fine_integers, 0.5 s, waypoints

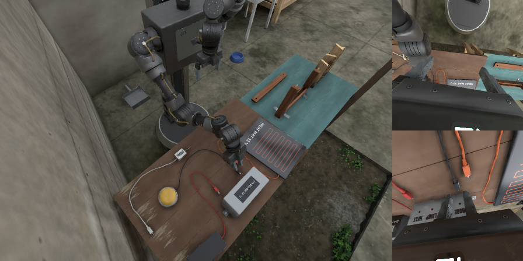R 705 -174 58, 44 3 -90, -7 100 0, 26. L 312 -53 293, 0 0 -100, 0 100 0, 110. Base. Camera 853 -560 964, -40 33 -85, 62 79 1
70474,-17435,5828,-983,26884,213,2630,31233,-5321,29289,18,-31402,-1,11000,0,0,0

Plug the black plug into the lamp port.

71490,-17387,1727,-1365,26879,310,2630,31229,-5331,29288,13,-31404,1,11000,2,0,4
